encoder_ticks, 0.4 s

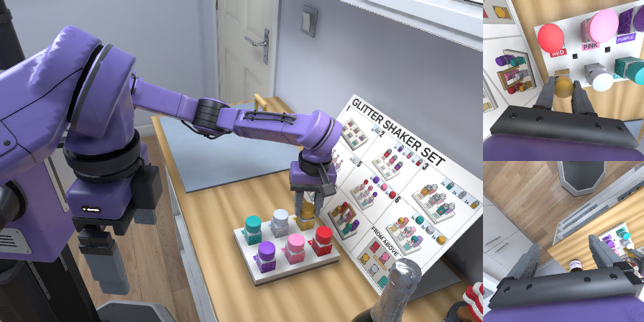R joints 168 65 49 124 -3 -129 98, 334 -261 323, 0 0 -100, 0 100 0, 94. L joints 65 12 128 69 -73 -138 -173, 593 83 81, 0 0 -100, -100 -4 0, 34. Torso joints 730. Base. Camera 490 -527 654, -7 81 -59, 100 9 1
3962,2793,2605,3458,2013,584,3163,94,2791,2188,3503,2834,1216,478,83,34,730,0,0,2048

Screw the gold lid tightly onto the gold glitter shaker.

3962,2793,2605,3458,2014,584,3164,94,2789,2190,3506,2836,1214,477,81,48,730,0,0,2048
